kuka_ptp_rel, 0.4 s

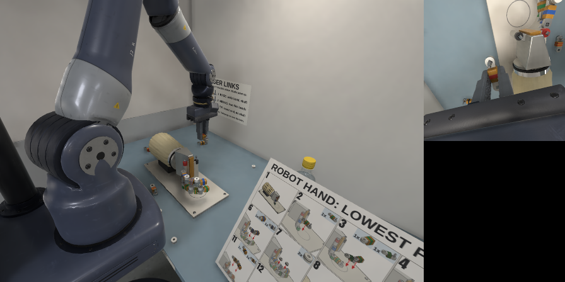R joints -20 35 96 0 48 106, 455 145 182, 1 1 -100, -100 -6 -1, 15. Torso joints 577. Base. Camera 37 -369 500, 60 66 -46, 75 -66 3

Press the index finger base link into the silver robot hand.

PTP_REL {A1 0.78, A2 -10.32, A3 18.46, A4 -0.30, A5 -8.34, A6 32.53}
GRIP(0.5)
